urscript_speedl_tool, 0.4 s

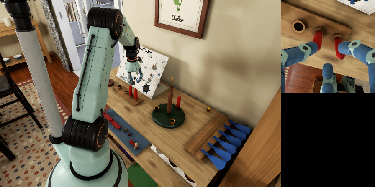R -58 590 881, 1 100 0, 54 0 -84, 35, tips 0 -26 146, 22 13 147, -23 12 146. Base. Camera 735, -1 62 79, 100 2 0

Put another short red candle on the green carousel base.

speedl(in_tool([-0.040, -0.036, 0.016, 0.00, 0.00, 0.01]), a=5)
rq_move(191)
set_thumb([0.000, 0.000, 0.000])
set_index([0.000, 0.000, 0.000])
set_middle([0.000, 0.000, 0.000])
set_base([0.000, 0.000, 0.000])
